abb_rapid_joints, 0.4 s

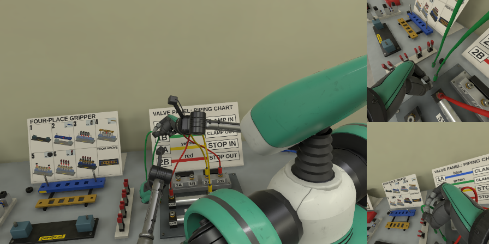R joints 75 21 -67 100 19 -75 131, 607 60 1171, 53 66 -53, 78 -63 0, 0, tips 18 36 107, 19 51 109, 7 44 66, -10 42 58, -22 40 53. L joints 35 26 -38 103 19 -84 99, 549 91 941, 19 -53 -83, -68 -68 28, 0, tips 14 -42 124, 17 -51 126, 7 -45 63, -10 -43 56, -22 -42 51. Torso joints 324. Base. Camera -236 436 1673, 76 -46 -45, -54 -84 -6
T_ROB_R: MoveAbsJ [74.9,21.2,-67.4,99.7,18.7,-75.2,131.0], vmax, fine, tool0;
T_ROB_R: g_MoveTo 0.0;
T_ROB_R: Set_thumb [18.1,35.6,107.1];
T_ROB_R: Set_index [19.0,51.4,108.5];
T_ROB_R: Set_middle [6.6,44.3,65.7];
T_ROB_R: Set_ring [-10.0,41.8,58.4];
T_ROB_R: Set_little [-22.0,40.5,52.9];
T_ROB_L: MoveAbsJ [34.5,25.9,-37.9,103.3,19.3,-84.2,99.1], vmax, fine, tool0;
T_ROB_L: g_MoveTo 0.0;
T_ROB_L: Set_thumb [14.3,-42.4,124.0];
T_ROB_L: Set_index [17.3,-51.2,125.6];
T_ROB_L: Set_middle [6.5,-45.2,62.5];
T_ROB_L: Set_ring [-10.4,-43.0,55.8];
T_ROB_L: Set_little [-22.0,-41.7,50.6];
Set_torso [323.9];
Set_base [0.0,0.0,0.0];

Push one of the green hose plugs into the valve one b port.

T_ROB_R: Set_thumb [18.0,40.6,104.3];
T_ROB_R: Set_index [20.0,46.4,105.6];
T_ROB_R: Set_middle [6.6,44.4,66.0];
T_ROB_R: Set_ring [-10.1,42.6,58.4];
T_ROB_R: Set_little [-21.7,40.5,53.0];
T_ROB_L: Set_thumb [17.0,-59.9,117.5];
T_ROB_L: Set_index [19.9,-33.1,117.8];
T_ROB_L: Set_middle [6.5,-44.9,63.1];
T_ROB_L: Set_ring [-10.6,-43.3,55.7];
T_ROB_L: Set_little [-21.5,-41.4,50.7];
Set_base [-0.1,0.0,0.0];
